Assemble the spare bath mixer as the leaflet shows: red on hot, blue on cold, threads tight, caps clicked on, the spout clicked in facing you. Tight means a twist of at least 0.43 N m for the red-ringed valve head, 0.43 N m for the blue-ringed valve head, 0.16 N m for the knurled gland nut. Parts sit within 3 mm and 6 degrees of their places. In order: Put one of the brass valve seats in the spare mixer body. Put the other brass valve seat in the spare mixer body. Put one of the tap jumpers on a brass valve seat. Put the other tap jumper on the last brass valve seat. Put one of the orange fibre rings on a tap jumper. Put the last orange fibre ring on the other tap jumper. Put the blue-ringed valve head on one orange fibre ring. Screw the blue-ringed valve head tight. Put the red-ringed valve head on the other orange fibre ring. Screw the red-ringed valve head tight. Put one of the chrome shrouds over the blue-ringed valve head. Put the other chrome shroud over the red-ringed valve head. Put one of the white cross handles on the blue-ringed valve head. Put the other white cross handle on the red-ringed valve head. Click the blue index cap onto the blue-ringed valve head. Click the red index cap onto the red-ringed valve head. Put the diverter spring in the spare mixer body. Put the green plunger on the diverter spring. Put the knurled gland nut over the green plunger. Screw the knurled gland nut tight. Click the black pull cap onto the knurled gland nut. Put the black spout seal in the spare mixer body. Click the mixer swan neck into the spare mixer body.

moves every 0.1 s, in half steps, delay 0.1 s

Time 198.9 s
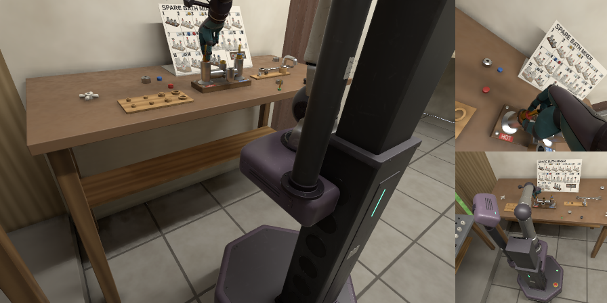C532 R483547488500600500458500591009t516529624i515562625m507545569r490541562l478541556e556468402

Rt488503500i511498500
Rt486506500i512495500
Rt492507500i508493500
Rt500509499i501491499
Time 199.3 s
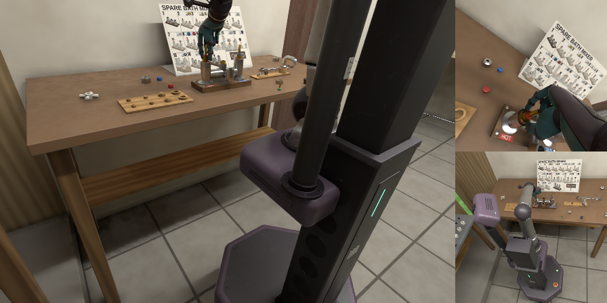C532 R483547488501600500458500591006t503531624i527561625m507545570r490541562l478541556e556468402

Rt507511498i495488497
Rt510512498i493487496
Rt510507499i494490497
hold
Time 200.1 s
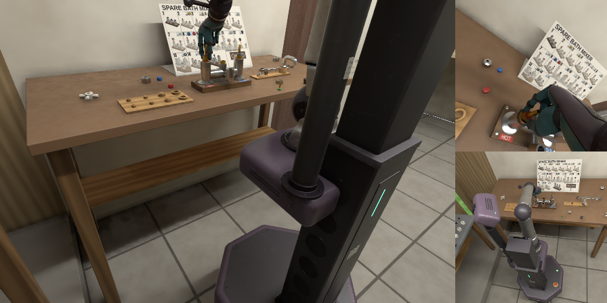C532 R483546488500600500458500591002t508534624i524558626m507545570r490541562l478541556e556468402

Ri496488495
Rt509513495i497487495
hold
Rt503499500i498501500
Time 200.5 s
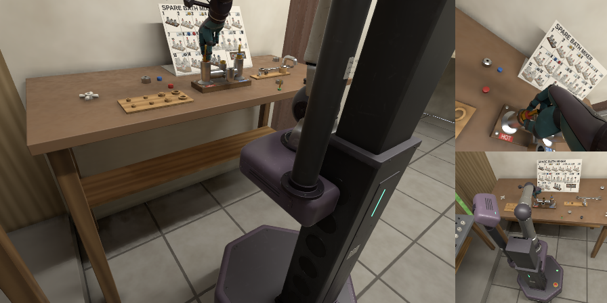C532 R483547488500600500458500591005t514532624i518560626m507545570r490541562l478541556e556468402

Rt502496500i499504500
Rt501496500i499504500
Rt496498499i503503499
Rt490501500i509499500
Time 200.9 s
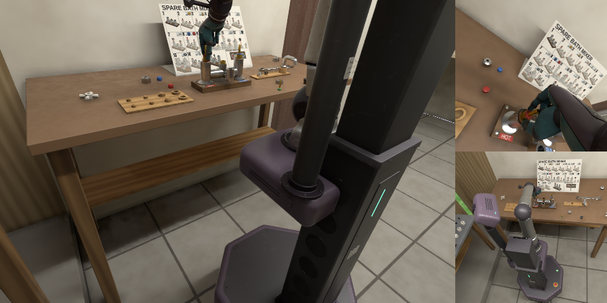C532 R483547488501600500458500591010t516529624i516563625m507545570r490541562l478541556e556468402

Rt486505500i512496500
Rt489506500i511494500
Rt497508499i504492499
Rt505510499i497489498
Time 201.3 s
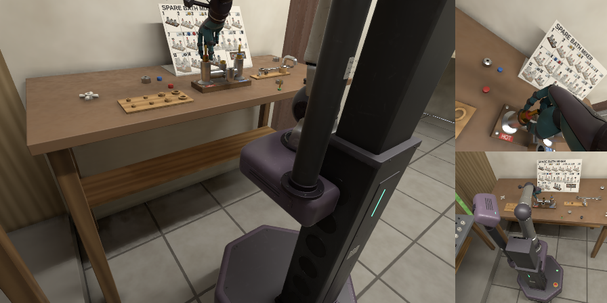C532 R483547488501600500458500591006t503531624i528561625m507545570r490541562l478541556e556468402

Rt509512498i493487496
Rt510507500i493490497
Rt510507499
Ri495490496
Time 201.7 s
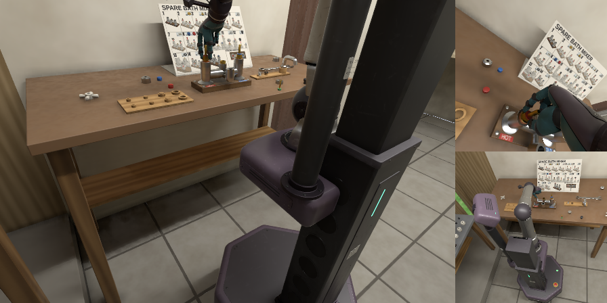C532 R483547488500600500458500591000t506536624i526557626m507545570r490541562l478541556e556468402

Rt510508497
Rt510509497i495489495
Rt510510496
Rt510511496i495488495
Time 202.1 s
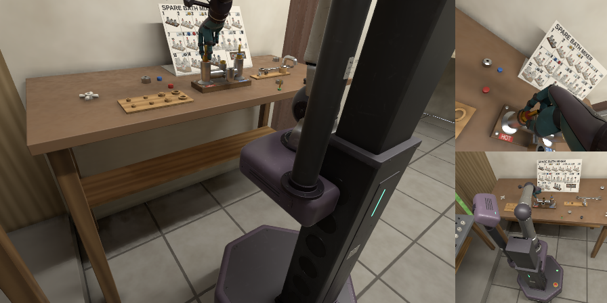C532 R483547488500600500458500591003t509534624i523559626m507545570r490541562l478541556e556468402

hold
Rt508513495
Rt503500500i498500500
Rt502497500i498503500
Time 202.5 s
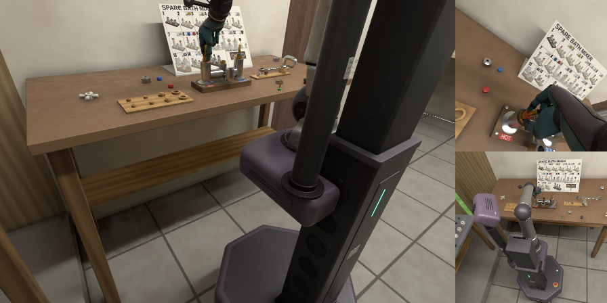C532 R483547488501600500458500591006t515531624i517560626m507545570r490541562l478541556e556468402

Rt502496500i499505500
R502496500t498497499i501503499
Rt493499499i507501499
Rt487503500i511497500
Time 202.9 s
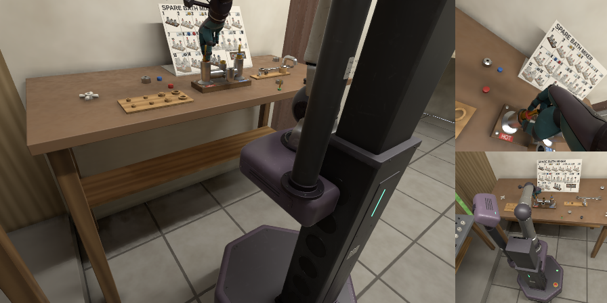C532 R483547488501600500458500591011t516528624i516564625m507545570r490541562l478541556e556468402

Rt487506500i512494500
Rt493508500i507493500
Rt502510499i500491498
Rt508512499i494488497
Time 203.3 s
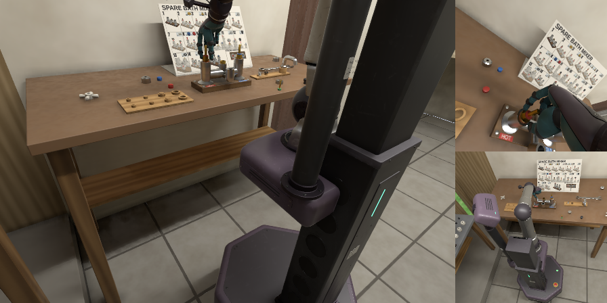C532 R483547488501600500458500591004t502532624i529559625m507545570r490541562l478541556e556468402

Rt510512498i493487496
Rt510506499i494490497
hold
Rt510507498i495490496
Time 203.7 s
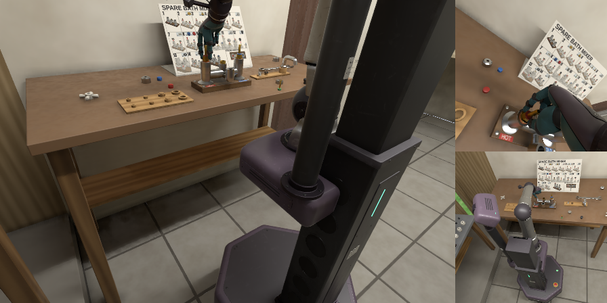C532 R483547488500600500458500591000t505537624i526557626m507545570r490541562l478541556e556468402

Rt510509497i495489495
Rt510510496i494489495
Rt511510496
Rt510512496i496488495
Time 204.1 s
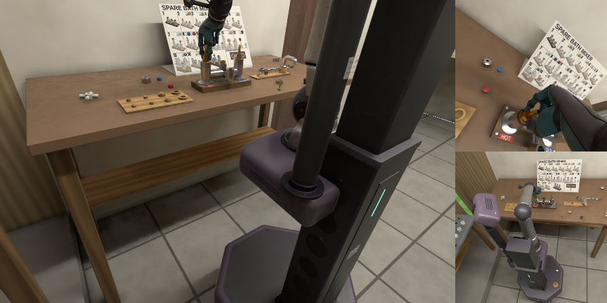C532 R483547488500600500458500591004t510533624i521560626m507545570r490541562l478541556e556468402

hold
hold
Rt502498500i498501500
Rt502496500i498504500
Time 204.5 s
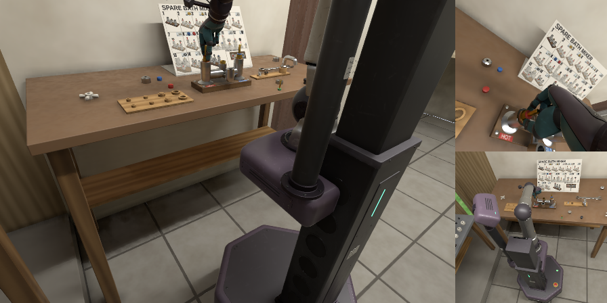C532 R483547488501600500458500591005t515532624i517560625m507545570r490541562l478541556e556468402

Rt500496500i499504500
Rt495498499i504502499
Rt489502500i510499500
Rt487505500i513495500
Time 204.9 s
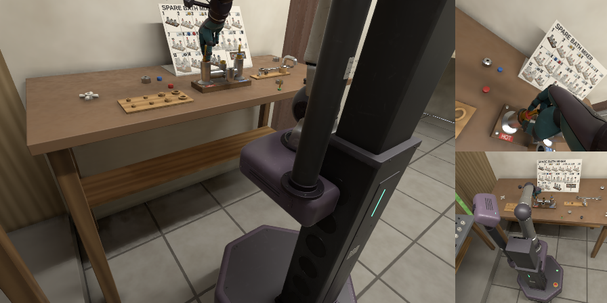C532 R483547488501600500458500591011t515528624i516564625m507545570r490541562l478541556e556468402

Rt491507500i510493500
Rt498508499i502492499
Rt506511498i496489497
Rt510512498i493487496
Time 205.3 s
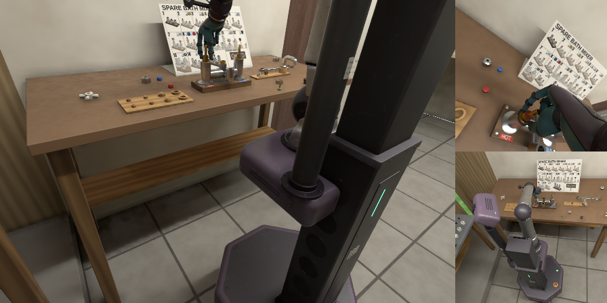C532 R483547488501600500458500591002t502534624i529558625m507545570r490541562l478541556e556468402

Rt510507499i494490497
hold
Rt510507498i495490496
Rt510508497i495489495
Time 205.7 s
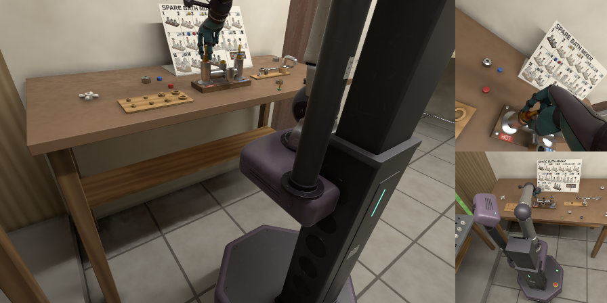C532 R483547488500600500458500591000t506536624i526558626m507545570r490541562l478541556e556468402

Rt510509497i494489495
Rt510510496
Rt510511496i496488495
Rt509513496
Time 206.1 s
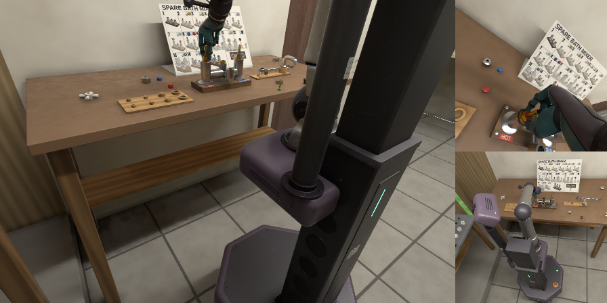C532 R483547488500600500458500591004t511532624i520560626m507545570r490541562l478541556e556468402

Ri499487496
Rt503500500i498500500
Rt502497500i498503500
Rt501496499i498504499
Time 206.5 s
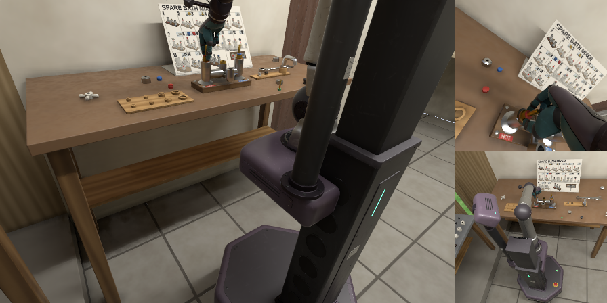C532 R483547488501600500458500591006t515531624i517561626m507545570r490541562l478541556e556468402

Rt497497499i502503499
R502496500t491500500i508500500
Rt487504500i512496500
Rt488507500i512494500
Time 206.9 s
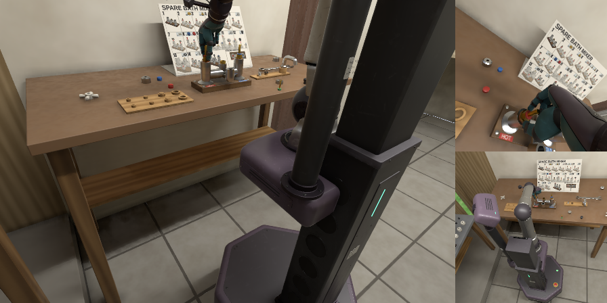C532 R483547488501600500458500591011t512528624i518564625m507545570r490541562l478541556e556468402

Rt495508500i505493500
Rt503510499i498490498
Rt509512498i493487496
Rt511508499
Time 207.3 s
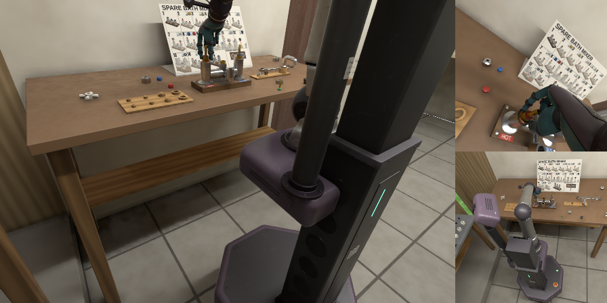C532 R483547488500600500458500591000t503536624i529558625m507545570r490541562l478541556e556468402

Rt510506499i494490496
hold
Rt510507498
Rt510509497i495489496
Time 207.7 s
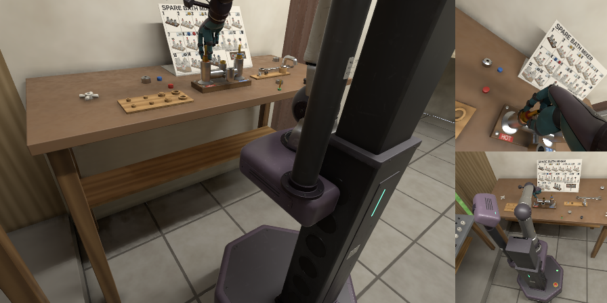C532 R483547488500600500458500591001t507535624i525558626m507545570r490541562l478541556e556468402

Rt511510496i495489495
Ri495488495
Rt509512496i496487495
Rt509513496
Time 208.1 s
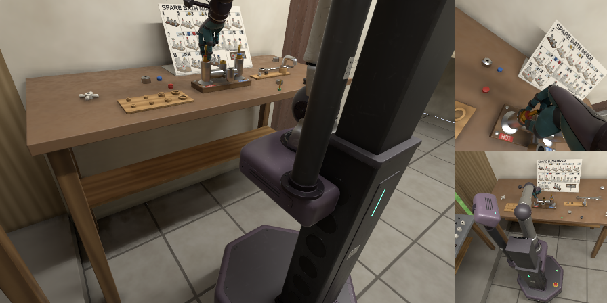C532 R483547488501600500458500591005t512532624i519560626m507545570r490541562l478541556e556468402

Rt504500500i498500500
Rt502498499i499502500
Rt502496499i500504499
Rt500497499i501503499
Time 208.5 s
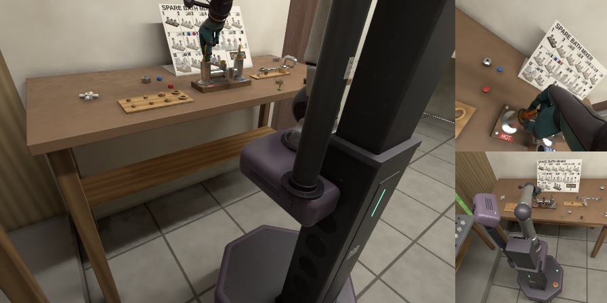C532 R483547488501600500458500591008t516530624i515562626m507545570r490541562l478541556e556468402

Rt494499500i506502500
Rt488502500i511498500
Rt486506500i512494500
Rt491507500i508493500
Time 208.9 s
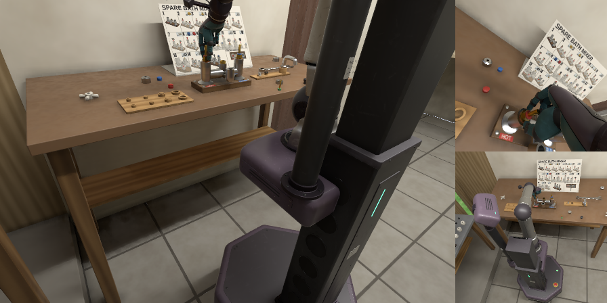C532 R483547488501600500458500591010t508529624i524563625m507545570r490541562l478541556e556468402

Rt500509500i501491499
Rt507511499i495489497
Rt510512498i493487496
Rt510507499i494490497
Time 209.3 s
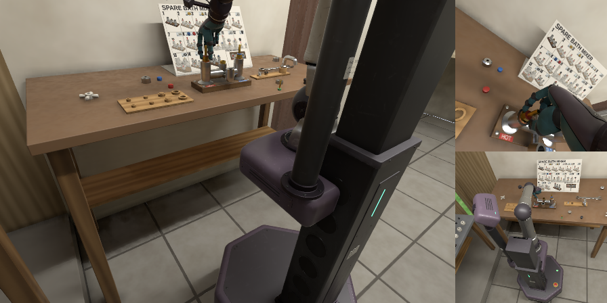C532 R483547488500600500458500591000t504537624i528556625m507545570r490541562l478541556e555468402

hold
Rt510507498i495490496
Rt510508497i494490495
Rt511509497i494489495
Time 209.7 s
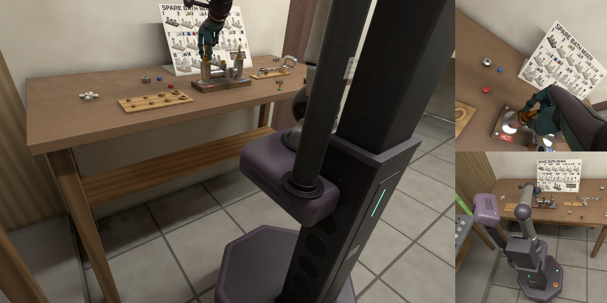C532 R483547488500600500458500591001t507536624i526558626m507545570r490541562l478541556e556468402

Rt511510496i495489495
Ri496488495
Rt509513495
Ri499487496
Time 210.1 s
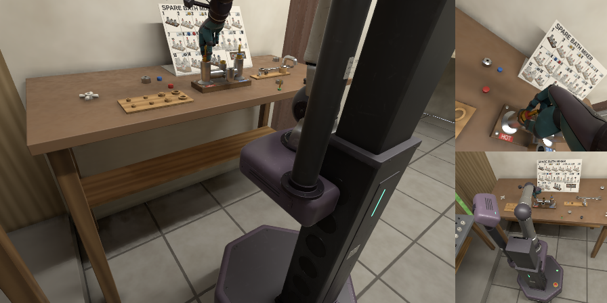C532 R483547488500600500458500591005t513532624i518560626m507545570r490541562l478541556e556468402

Rt502499499i499501500
Rt501496500i499504500
Ri499504500
Rt496498500i504503500
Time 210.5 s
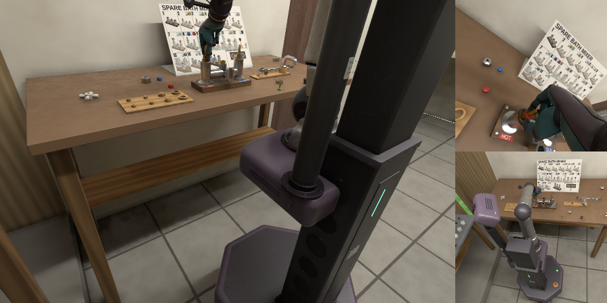C532 R483547488501600500458500591008t516529624i515562625m507545570r490541562l478541556e556468402

Rt490501500i509500500
Rt487505500i513496500
Rt488506500i510494500
Rt496508499i504492499
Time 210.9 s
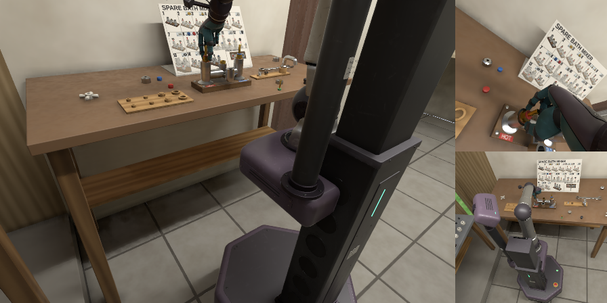C532 R483547488501600500458500591009t507529624i524563626m507545570r490541562l478541556e556468402

Rt504510499i497489498
Rt510512498i494487496
Rt511507499i494490496
hold
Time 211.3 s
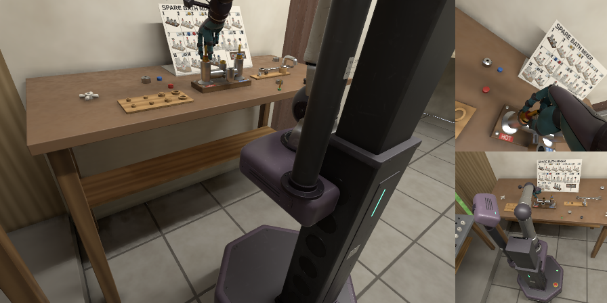C532 R483547488500600500458500591000t504537624i528556625m507545570r490541562l478541556e555468402

Rt510506499i495491496
Rt510508498i495490496
Rt510508497i494490496
Rt511509496i494489495
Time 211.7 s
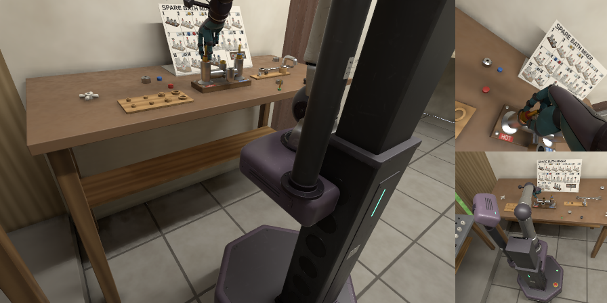C532 R483547488500600500458500591001t507535624i525558626m507545570r490541562l478541556e555468402

Ri495488495
Rt510512496i497488495
hold
Rt503500500i498500500
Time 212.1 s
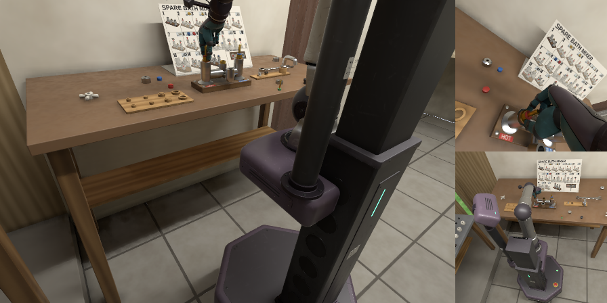C532 R483547488501600500458500591005t513532624i517560625m507545570r490541562l478541556e556468402

Rt503497500i499503500
Rt502496500i499504500
R502496500t499497499i502503499
Rt492500500i507501500
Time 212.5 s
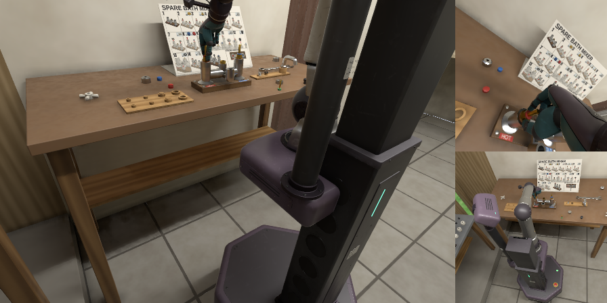C532 R483547488501600500458500591009t516529624i516563625m507545570r490541562l478541556e556468402

Rt487503500i511497500
Rt487506500i512494500
Rt493508499i507493499
Rt501510499i499491498
